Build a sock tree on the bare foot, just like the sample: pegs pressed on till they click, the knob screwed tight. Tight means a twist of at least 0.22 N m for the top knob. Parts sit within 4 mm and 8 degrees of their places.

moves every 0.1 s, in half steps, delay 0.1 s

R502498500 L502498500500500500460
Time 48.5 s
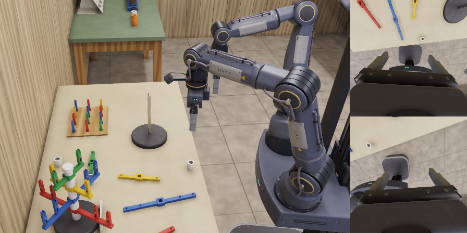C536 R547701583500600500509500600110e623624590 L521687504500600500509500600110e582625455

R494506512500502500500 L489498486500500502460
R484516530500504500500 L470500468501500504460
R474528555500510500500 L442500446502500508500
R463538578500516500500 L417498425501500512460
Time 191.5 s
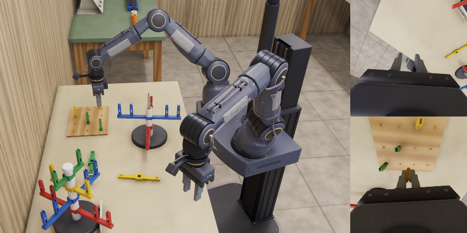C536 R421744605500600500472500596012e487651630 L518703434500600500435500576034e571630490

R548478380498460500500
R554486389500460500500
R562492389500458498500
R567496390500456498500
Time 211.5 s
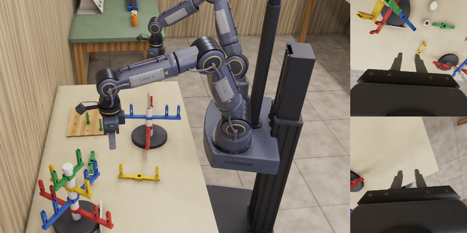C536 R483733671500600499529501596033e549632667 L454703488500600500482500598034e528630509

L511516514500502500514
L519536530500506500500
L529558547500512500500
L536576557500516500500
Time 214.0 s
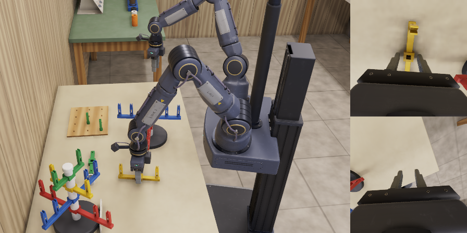C536 R482733671500600499529501596033e549632667 L473767513500600500507500600048e511640513

L502500500
L502500500500500500465
hold
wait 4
L502472500
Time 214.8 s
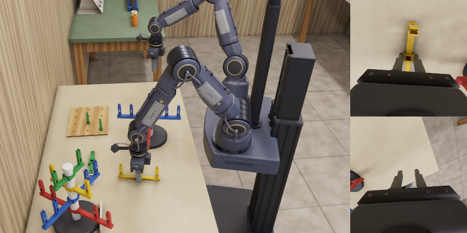C536 R483733671500600499529501596033e549632667 L473767513500600500507500600028e511640513

L503440503500502500500
L505404519500520500500
L504382536500540500500
L503376540500550500500
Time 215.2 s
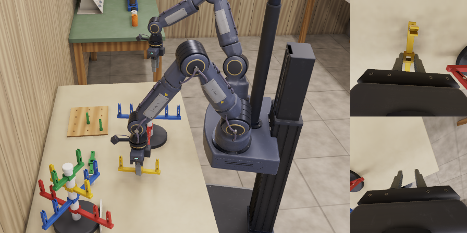C536 R483733671500600500529501596033e549632667 L473752516500600500517500598027e526631513

L499376539500554500500
L499378541500560500500
L503378547500564500500
L505388565500566498500
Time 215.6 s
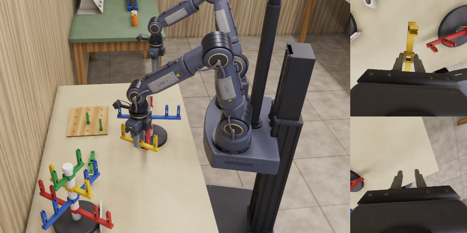C536 R483733671500600499529501596033e549632667 L473728524499600500552500586028e538626510

L504402587500570498500
L503432608500568500500
L503462620500564500500
L507482626502560500500
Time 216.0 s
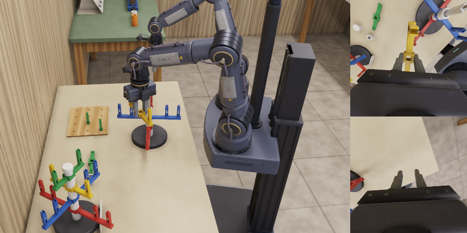C536 R483733671500600500529501596033e549632667 L474708542500600500587500549027e542625511

L507494628502556500500
L505498620500546500500
L505498608500536500500
L503498573502522500500
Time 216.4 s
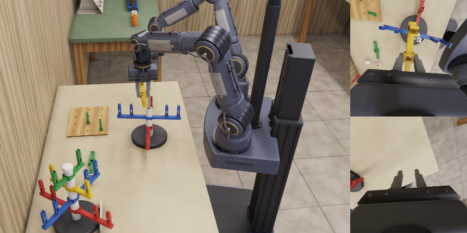C536 R483733671500600500529501596033e549632667 L474705569500600499600500510027e532626521

L504498544502512501500
L503498520
L502498508500502500500
hold
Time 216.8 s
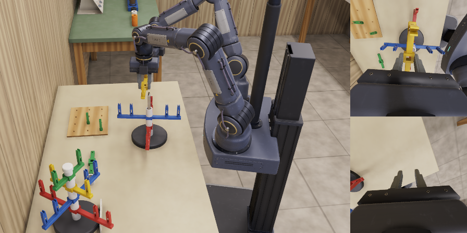C536 R483733671500600499529501596033e549632667 L475705581500600500600500498027e528627527

hold
L501498498
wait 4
L501498498
hold
hold
L517504486
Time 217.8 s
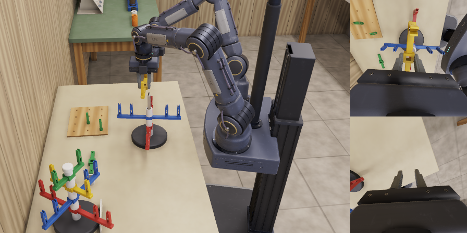C536 R483733671500600499529501596033e549632667 L475705581500600500600500498027e528627527

L529508475502498501500
L525514476
L516520482500498500500
L508520492
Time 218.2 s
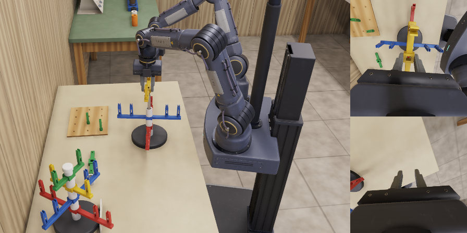C536 R483733671500600499529501596033e549632667 L479707578500600501600500498027e531626523

L503516497
L502514500
L502510500
L502504500
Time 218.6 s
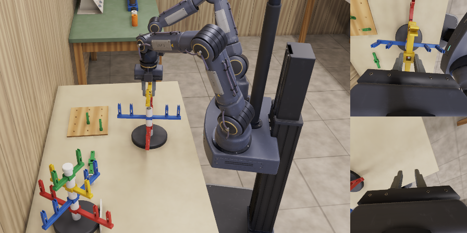C536 R483733671500600499529501596033e549632667 L479712577500600500600500499027e531626524

hold
hold
hold
L502518500
L502538500
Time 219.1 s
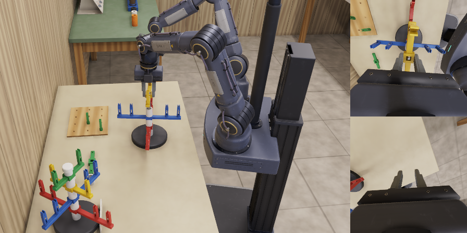C536 R483733671500600499529501596033e549632667 L479712577500600500600500499027e531626524

L502548500
L502548500
L501538498e489504515
L501526498
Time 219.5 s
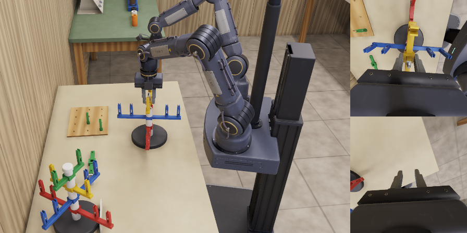C536 R483733671500600499529501596033e549632667 L479722577500600500600500499027e527628526

L502516500
L501514498
L501508498
hold
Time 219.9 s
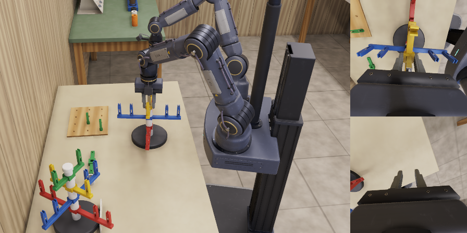C536 R483733671500600499529501596033e549632667 L479727577500600500600500499027e526628528

hold
L501496498500500500521
hold
L501494498
hold
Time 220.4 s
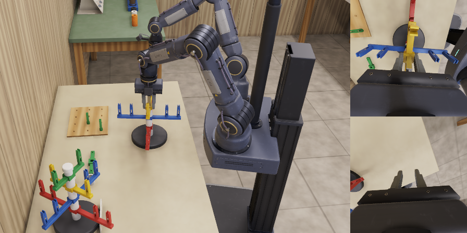C536 R483733671500600499529501596033e549632667 L479727577500600500600500499027e526628528

L502496500
L502492500
L502476500
L502456500
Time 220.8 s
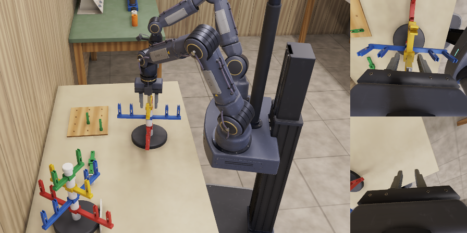C536 R483733671500600499529501596033e549632667 L479726577500600500600500499048e526628527

L504436499
L503426493
L486432475500496500500
L466448452500490500505
